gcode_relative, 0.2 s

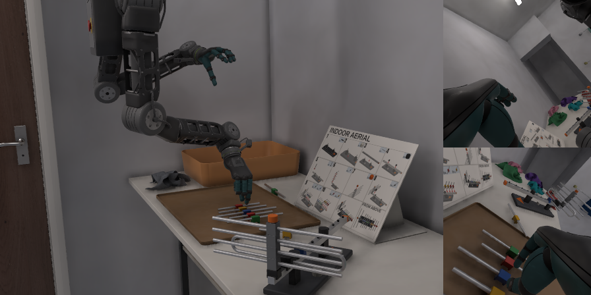R 340 -161 66, 0 -1 -100, 7 -100 1, 10, tips 15 29 124, 16 64 125, 7 43 74, -10 40 66. L 359 121 459, 25 -66 -71, -24 67 -70, 96, tips 15 12 123, 21 -106 124, 4 -106 125, -13 -107 122. Base. Camera -186 -1776 579, 27 94 -20, 96 -28 -4

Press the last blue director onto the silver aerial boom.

T1 G91 G1 X0.7 Y0.3 Z-0.4 A0.0 B0.0 C0.0 S10.1
